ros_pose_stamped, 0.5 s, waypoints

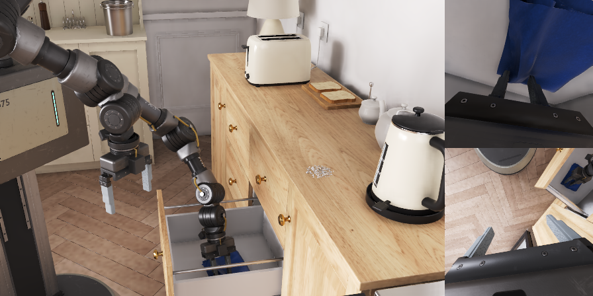R 457 12 898, 0 0 -100, 0 100 0, 110. L 457 400 386, 35 -21 -91, 52 86 0, 39. Camera 1155 -630 1462, -51 75 -43, 83 56 0
right_pose: {position: {x: 0.4567, y: 0.0119, z: 0.8981}, orientation: {x: 0.000, y: 1.000, z: 0.000, w: 0.000}}
right_gripper: {position: 0.1100}
left_pose: {position: {x: 0.4567, y: 0.3999, z: 0.3860}, orientation: {x: 0.262, y: 0.942, z: -0.056, w: 0.201}}
left_gripper: {position: 0.0387}

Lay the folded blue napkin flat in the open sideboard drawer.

right_pose: {position: {x: 0.4565, y: 0.0119, z: 0.8981}, orientation: {x: 0.000, y: 1.000, z: 0.000, w: 0.000}}
left_pose: {position: {x: 0.4742, y: 0.3836, z: 0.4100}, orientation: {x: 0.307, y: 0.936, z: -0.050, w: 0.164}}
left_gripper: {position: 0.0190}
